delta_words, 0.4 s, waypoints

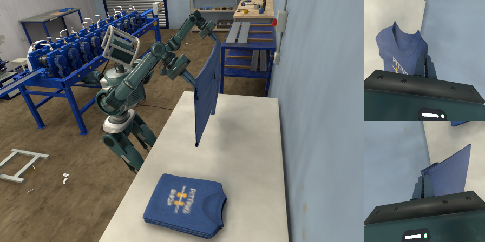R 19 473 955, 68 71 -19, -68 70 20, 4. L 200 479 1552, 67 72 -19, 69 -70 -20, 4. Base. Camera 1817, -4 58 81, 100 7 0

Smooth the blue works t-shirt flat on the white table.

R right 0 tipaway 0 close 3 L right 0 tipaway 0 close 4 B500500500
